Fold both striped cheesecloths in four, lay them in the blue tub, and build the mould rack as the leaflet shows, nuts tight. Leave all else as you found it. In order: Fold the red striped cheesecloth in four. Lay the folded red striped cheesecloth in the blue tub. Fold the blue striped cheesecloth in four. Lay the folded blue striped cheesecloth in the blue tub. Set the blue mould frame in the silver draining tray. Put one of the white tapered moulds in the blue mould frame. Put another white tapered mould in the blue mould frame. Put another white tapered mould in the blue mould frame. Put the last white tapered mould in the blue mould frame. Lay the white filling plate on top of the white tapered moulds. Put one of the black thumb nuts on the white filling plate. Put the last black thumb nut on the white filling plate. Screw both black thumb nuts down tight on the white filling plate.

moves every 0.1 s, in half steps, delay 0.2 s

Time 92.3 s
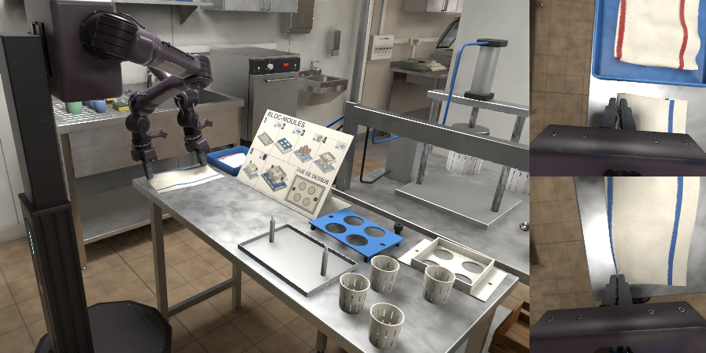C523 R396659611510599508565499424002e448552578 L443659650524595520565500424006e379542665

hold
hold
hold
hold
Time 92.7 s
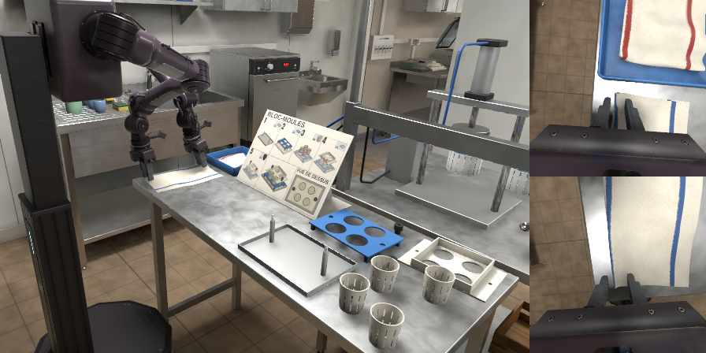C523 R395660612510599508565499424032e446555578 L442660651524595520565500424031e377543666

hold
hold
hold
L500498496
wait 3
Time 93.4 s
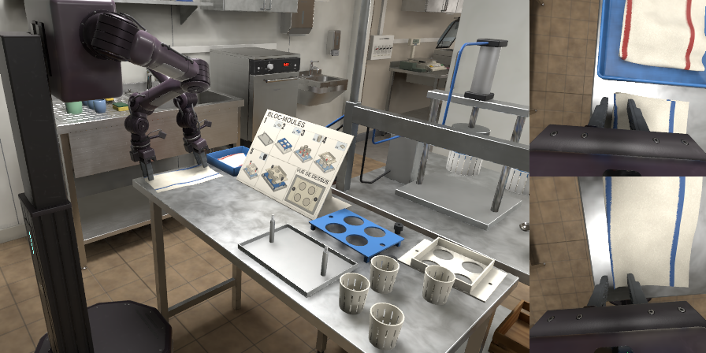C523 R395659612511599508565499424032e446555578 L442660651524595520565500424032e378543666

R501478498502500501500 L492478503500502500500
R503460497502504501523 L487460510500500500523
R512462492501516503500 L485460509496488500500
R520472482502528505500 L483472504491474501500
R528478475501534507500 L486478503488468502500
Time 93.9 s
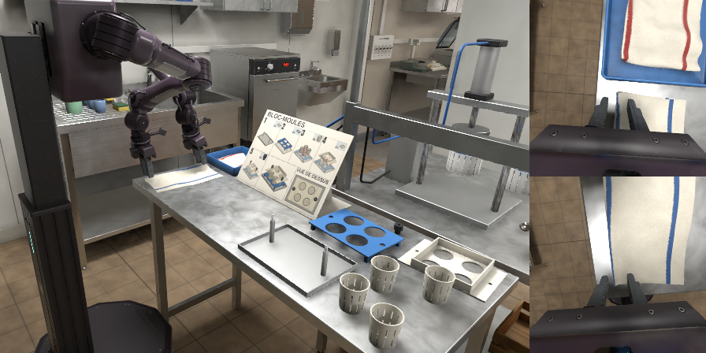C523 R396655612510599509564500423032e448553577 L441655652524595520565500424032e376540668

R534482471501536509500 L487482501488466502500
R536484471501536509500 L486484498488464502500
R536484471501534507500 L484484498488464502500
R534484471501534507500 L484484498487466501500
